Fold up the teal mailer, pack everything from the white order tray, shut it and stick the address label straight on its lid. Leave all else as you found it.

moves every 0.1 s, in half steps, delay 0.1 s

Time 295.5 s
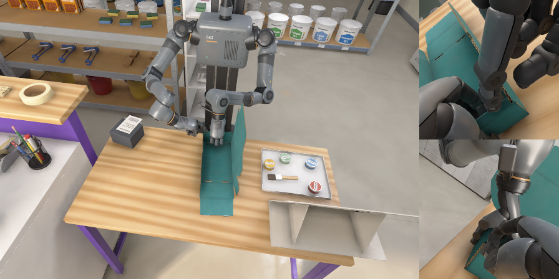C548 R489720464521597510598480496000t535577595i530610620m506540565r487538559e432692540 L515733467501594533500467594006t516462622i525440624m506439623r486438620e583709526

R502520501
R502522501
R503524502
hold
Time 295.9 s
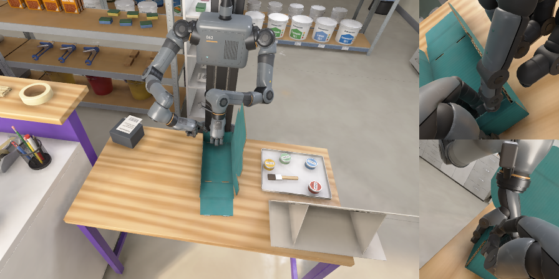C548 R488721464523597510597478496000t535577595i530613619m506540565r487538559e432693540 L515733467501595533500467595006t516462622i525440624m506439623r486438620e583709526

L500504500
hold
Ri499493503
Ri499492503 Lt502491497i500505499m500504499
L501502498t501497499i500502499m500501499
Ri499491504 L501498498t500501500i500499500m500499500r500499500
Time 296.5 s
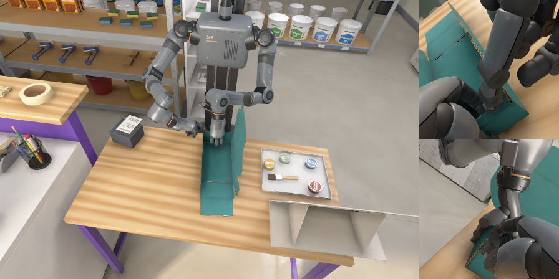C548 R488722464524597510597477496000t535577595i530614619m506540565r487538559e433693540 L515733467501594533500467594006t516462622i525440624m506439623r486438620e583709526

L502494497t500501500i500499500m500499500r500498500
Ri499490504 L500492496t500502500i500498500m500498500r500497500
Ri499488505 L499490495t500502500i500498500m500497500r500497500
Ri499487505 L499492495t500507500i501494500m500494500r499494500
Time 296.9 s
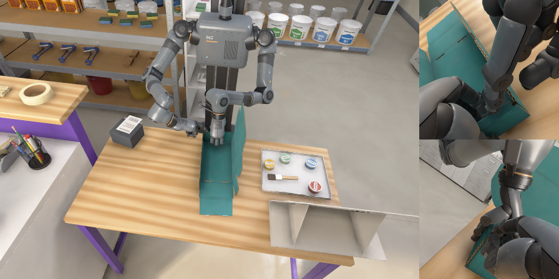C548 R488722464523597510597477496000t535577595i530614619m506540565r487538559e433693540 L515732467501594533500467594011t516465623i525438624m506437623r486436620e583708526

L500496496t501514500i501490501m500490501r499491501
Lt501516500i501492501r499493501
Lt501509500m500496501
Ri499487504 Lt500502500i500498500
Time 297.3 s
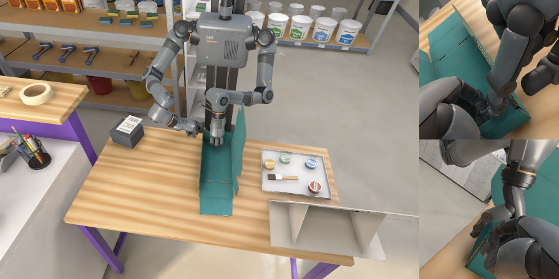C548 R489722464523597510597477496000t535577595i530614620m506540565r487538559e433693540 L515730466501594533499467594032t516477623i526429625m506428624r485428621e582708525

Lm500500501
Ri499486504
Ri498484505
Ri498483505
L500502496
Ri498482505
hold
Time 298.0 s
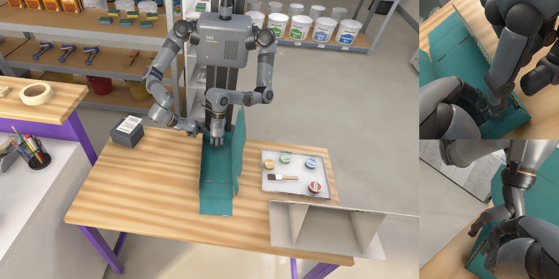C548 R489722464524597510597477496000t535577595i530612620m506540565r487538559e433693540 L515731466501594533499467594036t517479623i526427625m506427625r485427621e582708525

Ri498482505
Ri498482505
Ri498481505
R499522502
R497524501
R497526501i498480505
R498528499
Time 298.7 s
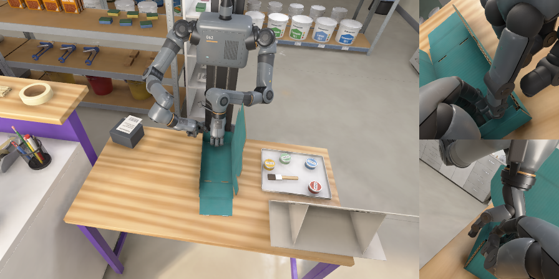C548 R489722464524597510597476496000t535577595i530612620m506540565r487538559e433693540 L515730466501594533499467594036t517479623i526427625m506427625r485427621e582708525

hold
Ri498479506
Ri498478506
hold
R497526501i498477506
Ri498476506 Lt500496500i500505500m500505500r500505500
L500504500
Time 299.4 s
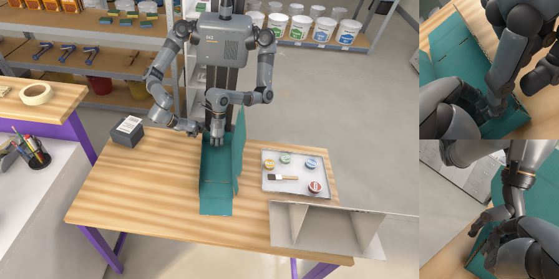C548 R489722464525596510597475496000t535577595i530613620m506540565r487538559e433693540 L515730466501594533500467594036t517479623i526427625m506427625r485427621e582708525

Ri498475506 Lm500505500r500505500
Lt500497501i500505500m500505500r500505500
Ri497474506 L499504497t500497501i500505500m500505500r500505500
L499506497t500496500i500505500m500505500r500505500
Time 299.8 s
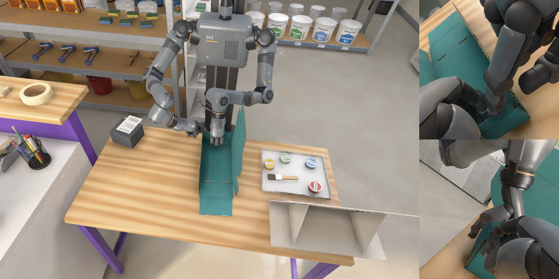C548 R489722464525596510597475496000t535577595i530612620m506540565r487538559e433693540 L515731466501594533499467594026t517475623i525433625m506433625r486433621e582708525

Ri497473506 L499506497t500495500i500505500m500506500r500506500
L500506496t500494500i500505500m500505500r500505500
Ri497472506 L500506496t500495500i500505500m500503500r501506500
Lt500495500i500505500m500500499r500500499
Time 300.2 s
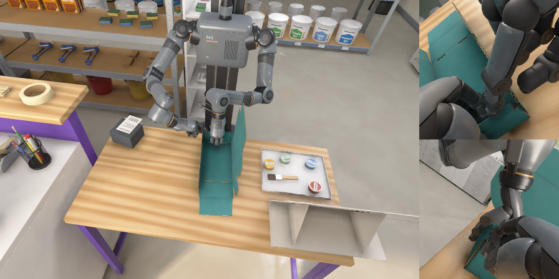C548 R489722464525596510597475496000t535577595i530612620m506540565r487538559e433693540 L515731466501594533500467594015t517470624i525439625m506439625r486439621e582708526

Ri497472506 Lt500500499
Ri497471506 Lt501494498i500503499m500503499r500502499
Lt501488496i500506497m500505499r500501500
Lt502484495i499509496m500506498r500501500
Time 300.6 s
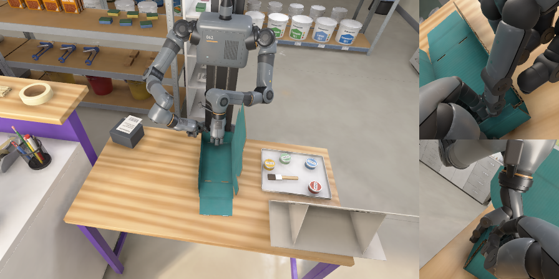C548 R489722464525596510597475496000t535577595i530611620m506540565r487538559e433693540 L515732466501594533500467594011t517467623i525441625m506439624r486440621e582708526

R496528500 Lr500502499
Ri497471505 Lt501486496
Lt501487496
Lr500501500
Lt501490497i500506498m500504499
R496518500 Lt500497499i500502499m500501499
R496508500 Lt500501500i500499500m500499500r500499500
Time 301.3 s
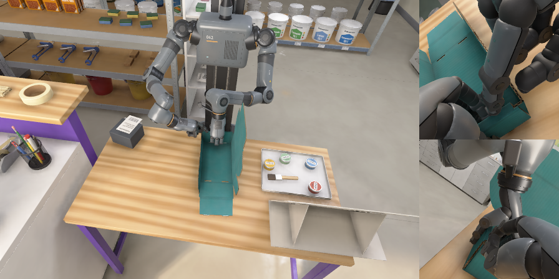C548 R489722464526596510597475496000t535577595i530610621m506540565r487538559e433693540 L515732466501594533500467594008t517466623i524442624m506441624r486440621e582708526

R495502501 Lt500501500i500499500
R493496500 Lt500501500i500498500m500498500r500497500
R493492496500498512500i498479502 Lt500502500i500497500m500497500r500497500
R492490490498498511500 L498498499t500505500i501493500m500493500r499494500
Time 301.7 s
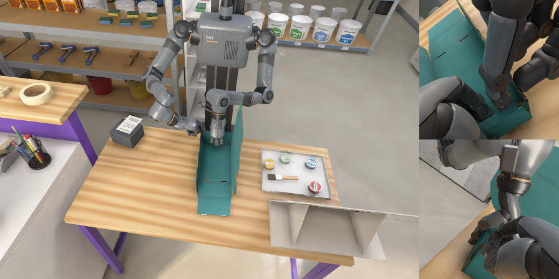C548 R489719464523597510597478496000t535577595i528594624m506540565r487538559e433692540 L515732466501594533499467594012t517468623i525441624m506439624r486439621e582708526

R491480488499500509500i500495500 L500496500t500513500i501487500m500490500r499490500
R493480489500500507500i500500501 Lt500514500i501486500m500488500r499490500
R493480489499498506500i501513499e497476485 L500498500t500508500i501492500m500490500
R491482488499498506500i502518498 Lt500501500i500498500m500493500
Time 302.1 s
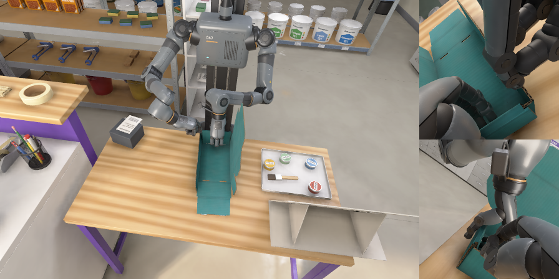C548 R487716461516598510599484496000t536576596i527585625m506540565r487538559e433689537 L515731466501594533499467594034t517479623i526428624m506429624r485430621e582708525

R491480488500500507500i502516497 L500498500m500498500
R492480490501500505500i501511497 Li500502500m500503500
R492480490500500504500i501509497 L500498500
R493482491500500504500 Lt500495500m500499500r500503500
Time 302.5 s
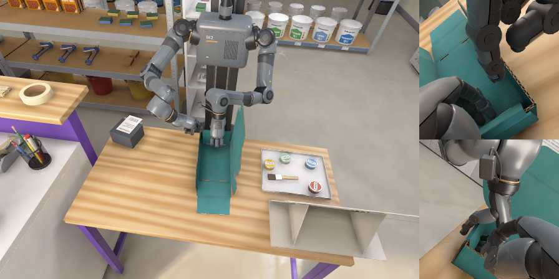C548 R485712459512599511599489497000t535577595i529603623m506540565r487538559e432685534 L515731466501594533500467594039t517480623i526426624m506424624r485427621e582708525

R496490495 Lt500491499i500503500m500499500
hold
L500500500t501491499i500505500m500502500r500501500
Lt500495499i500504499m500503500
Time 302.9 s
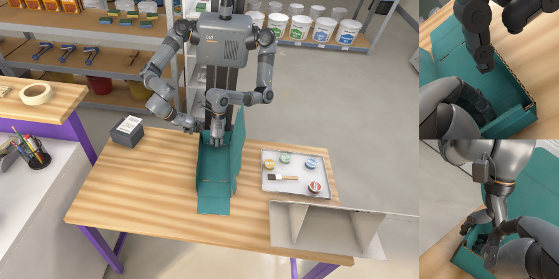C548 R484709458510599511600491497000t535577595i529610621m506540565r487538559e433683532 L515731466501594533500467594032t517474623i526428625m506424624r485428621e582708525

Lt500498500
Lt500501500i500502500m500502500
Li500501500
Lt500502500
L501500503
Li500500501
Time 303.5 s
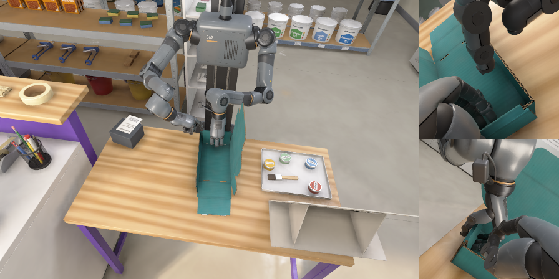C548 R484709458510599511600491497000t535577595i529610621m506540565r487538559e433683532 L515731465501594533499467594027t517473623i526430624m506427624r485429621e582708525

Lm500499500
L500500500t500501501
R506488494499500502500 Lt500502501i500499500r500499500
R513464482 L500504500t500506501i500495500m500496501r500495500
